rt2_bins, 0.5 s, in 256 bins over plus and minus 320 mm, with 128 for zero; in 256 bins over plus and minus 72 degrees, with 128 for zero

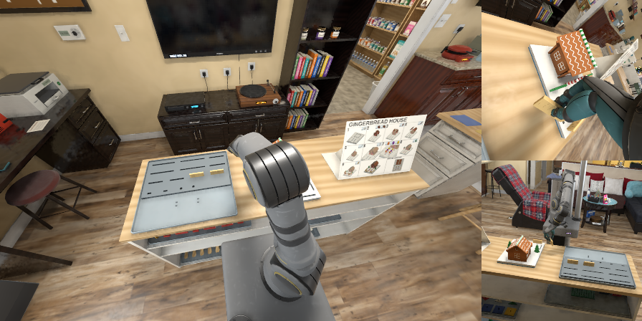R 435 6 959, -17 10 -98, 41 -90 -16, 2, tips 12 30 105, 20 43 106, 6 46 105. Base. Camera 16 146 1555, 64 -11 -76, -17 -98 0

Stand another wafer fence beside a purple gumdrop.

0 121 80 127 132 133 91 255 128 128 128 128 128 128 128 128 128 128 128 128
